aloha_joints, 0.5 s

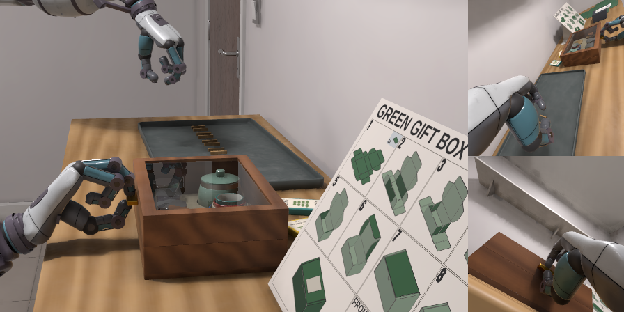R joints 26 47 -55 115 -92 -64 116, 611 -172 70, 98 1 -20, 20 0 98, 0, tips 24 45 133, 28 71 136, 9 56 79. L joints 83 69 -66 101 92 -57 -17, 697 358 175, 0 0 -100, -71 71 0, 11, tips 24 -36 133, 26 -80 135, 9 -54 93. Torso joints 518. Base. Camera 582 -1235 423, 17 95 -26, 98 -17 1
[1.448, 1.206, -1.149, 1.770, 1.610, -0.997, -0.304, 0.09, 0.024, -0.036, 0.133, 0.026, -0.080, 0.135, 0.009, -0.054, 0.093, 0.449, 0.819, -0.954, 2.006, -1.599, -1.116, 2.029, 0.00, 0.024, 0.045, 0.133, 0.028, 0.071, 0.136, 0.009, 0.056, 0.079, 0.518, 0.000, 0.000, 0.000]

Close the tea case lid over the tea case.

[1.449, 1.205, -1.149, 1.770, 1.610, -0.997, -0.304, 0.11, 0.024, -0.034, 0.133, 0.026, -0.082, 0.135, 0.009, -0.054, 0.093, 0.451, 0.819, -0.952, 2.008, -1.597, -1.114, 2.027, 0.00, 0.025, 0.048, 0.132, 0.028, 0.070, 0.136, 0.009, 0.056, 0.079, 0.518, 0.000, 0.000, 0.000]
